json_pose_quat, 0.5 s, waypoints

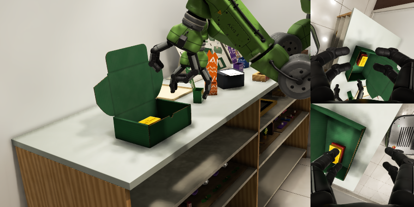R 434 -86 950, 18 0 -98, -98 0 -18, 95, tips 18 -56 147, 18 55 147, -18 56 147, -18 -56 147. L 449 167 1068, 47 0 -88, 88 0 47, 47, tips 18 31 131, 18 -31 130, -18 -31 131, -18 31 131. Base. Camera 228 1079 1297, 26 -91 -31, -96 -26 -7
{"right": {"position": [0.434, -0.086, 0.950], "rotation": [0.063, -0.703, 0.705, -0.062], "gripper": 0.095, "thumb": [0.018, -0.056, 0.147], "index": [0.018, 0.055, 0.147], "middle": [-0.018, 0.056, 0.147], "ring": [-0.018, -0.056, 0.147]}, "left": {"position": [0.449, 0.167, 1.068], "rotation": [0.172, 0.686, 0.686, 0.172], "gripper": 0.047, "thumb": [0.018, 0.031, 0.131], "index": [0.018, -0.031, 0.130], "middle": [-0.018, -0.031, 0.131], "ring": [-0.018, 0.031, 0.131]}, "base": [0.000, 0.000, 0.000]}

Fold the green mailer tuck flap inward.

{"right": {"position": [0.436, -0.085, 0.949], "rotation": [0.062, -0.704, 0.705, -0.062], "index": [0.018, 0.056, 0.147], "middle": [-0.018, 0.057, 0.147], "ring": [-0.018, -0.057, 0.147]}, "left": {"position": [0.450, 0.168, 1.067], "rotation": [0.172, 0.686, 0.686, 0.171], "middle": [-0.018, -0.031, 0.130]}, "base": [0.050, 0.113, -0.267]}
